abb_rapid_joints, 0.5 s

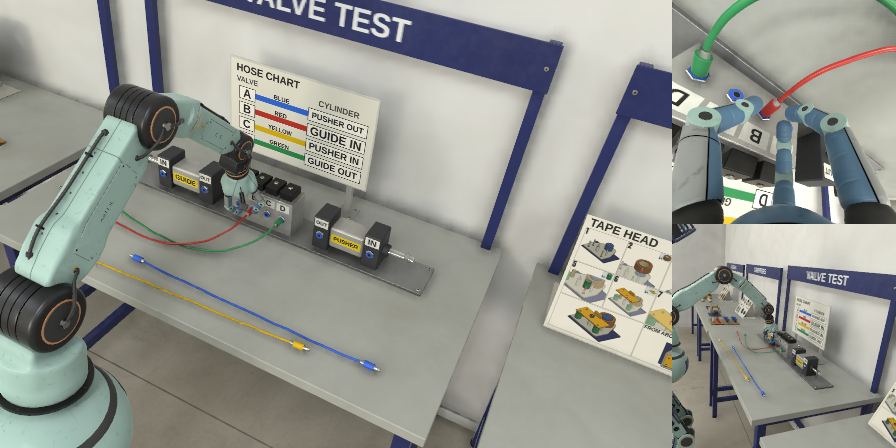R joints -1 39 84 8 33 -108, 641 34 94, 30 9 -95, -22 97 2, 22, tips 0 -34 147, 10 5 146, -10 6 146. Torso joints 291. Base. Camera -435 -690 1032, 74 30 -60, 45 -89 11
MoveAbsJ [-1.2,38.8,83.6,8.2,33.3,-107.7], vmax, fine, tool0;
g_MoveTo 21.9;
Set_thumb [0.0,-34.3,147.0];
Set_index [9.6,4.5,146.0];
Set_middle [-10.3,5.9,146.0];
Set_torso [290.9];
Set_base [0.0,0.0,0.0];

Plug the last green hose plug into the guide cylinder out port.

MoveAbsJ [-1.2,38.1,84.0,8.2,33.8,-107.7], vmax, fine, tool0;
g_MoveTo 22.3;
Set_thumb [0.0,-33.8,147.0];
Set_index [10.1,5.0,146.4];
Set_middle [-9.8,5.5,146.4];
Set_base [0.1,0.0,0.0];
